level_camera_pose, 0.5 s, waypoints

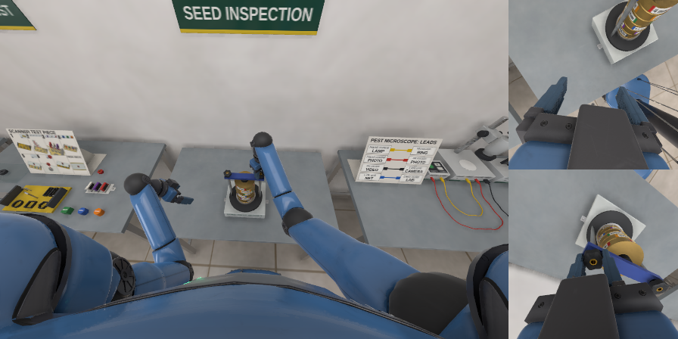R 31 689 470, 0 100 0, -81 0 -58, 34. L -321 684 358, 28 91 31, 75 0 -66, 94. Base. Camera 1756, 0 81 59, 100 0 0
R508672367500600500419500442034 L420671339528591531575500434094 B500500500

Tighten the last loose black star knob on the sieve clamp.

R508672368500600500425500434054 L420671340
